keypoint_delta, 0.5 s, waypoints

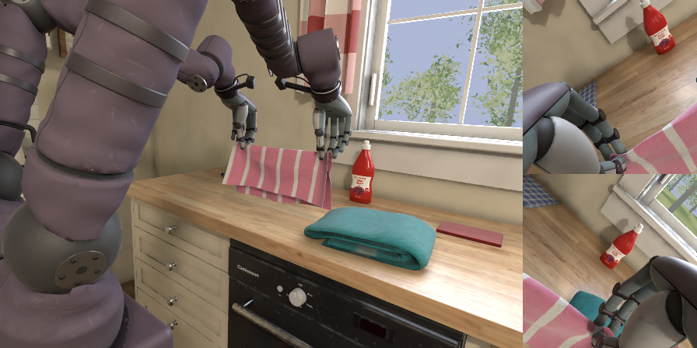R 156 104 759, 4 100 8, 48 -9 87, 0, tips 16 31 140, 22 44 141, 4 42 141, -13 42 136, -28 45 121. L -41 103 872, 4 100 7, -48 9 -87, 0, tips 14 -33 140, 21 -46 142, 4 -45 141, -13 -43 136, -28 -45 121. Camera 326, 1 21 98, 100 -4 0

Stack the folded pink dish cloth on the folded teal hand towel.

R627510333503501502509498509t501516495i498489495m501496498r500500500l500500500 L632511337502500508504498507t502484495i498513494m500505497r500500500
